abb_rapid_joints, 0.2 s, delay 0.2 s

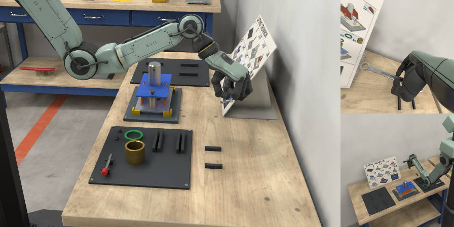R joints -4 23 92 -15 -78 22, 736 17 978, 6 0 -100, 94 -33 6, 4, tips 22 38 130, 25 67 131, 8 54 76, -13 52 68. Torso joints 731. Base. Camera 643 -1076 1512, -8 88 -47, 100 10 1
MoveAbsJ [-4.4,23.3,92.0,-14.8,-77.5,22.3], vmax, fine, tool0;
g_MoveTo 3.6;
Set_thumb [21.6,37.6,129.6];
Set_index [24.6,66.9,130.5];
Set_middle [8.1,53.7,76.2];
Set_ring [-13.4,51.9,68.0];
Set_torso [731.3];
Set_base [0.0,0.0,0.0];

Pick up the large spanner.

MoveAbsJ [-12.7,20.0,100.1,-19.6,-84.7,29.1], vmax, fine, tool0;
g_MoveTo 0.3;
Set_thumb [22.8,45.3,126.1];
Set_index [25.4,61.7,128.0];
Set_middle [8.1,53.7,76.1];
Set_ring [-13.4,51.9,67.9];
